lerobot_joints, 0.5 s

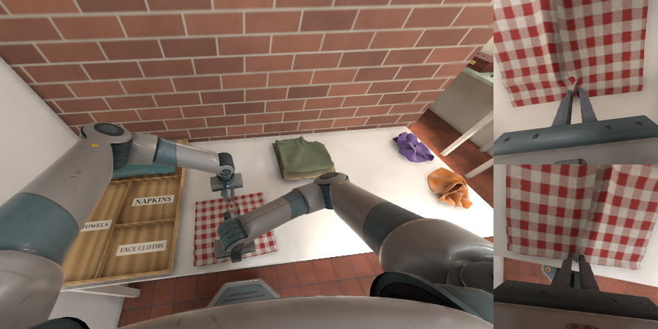R joints 49 14 -104 120 44 -92 106, 295 11 815, 0 -1 -100, 7 -100 1, 17. L joints 77 12 -120 88 76 -57 -93, 548 26 814, 0 0 -100, -6 100 0, 17. Torso joints 856. Base. Head -7 51. Camera 131 -9 1575, 63 -7 -78, -11 -99 0
{"right_j1.pos": 49.5, "right_j2.pos": 14.0, "right_j3.pos": -103.8, "right_j4.pos": 119.8, "right_j5.pos": 44.3, "right_j6.pos": -91.8, "right_j7.pos": 106.5, "right_grip.pos": 13, "left_j1.pos": 77.1, "left_j2.pos": 12.2, "left_j3.pos": -119.9, "left_j4.pos": 88.2, "left_j5.pos": 76.0, "left_j6.pos": -57.5, "left_j7.pos": -92.9, "left_grip.pos": 14, "t1.pos": 855.6, "forward.pos": 0.0, "left.pos": 0.0, "turn_left.pos": 0.0, "pan.pos": -6.5, "tilt.pos": 50.6}

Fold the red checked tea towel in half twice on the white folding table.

{"right_j1.pos": 49.4, "right_j2.pos": 14.3, "right_j3.pos": -103.7, "right_j4.pos": 119.5, "right_j5.pos": 44.4, "right_j6.pos": -91.1, "right_j7.pos": 105.9, "right_grip.pos": 3, "left_j1.pos": 76.8, "left_j2.pos": 12.2, "left_j3.pos": -120.0, "left_j4.pos": 87.8, "left_j5.pos": 76.0, "left_j6.pos": -57.2, "left_j7.pos": -93.3, "left_grip.pos": 6, "t1.pos": 855.1, "forward.pos": 0.0, "left.pos": 0.0, "turn_left.pos": 0.0, "pan.pos": -6.5, "tilt.pos": 50.6}
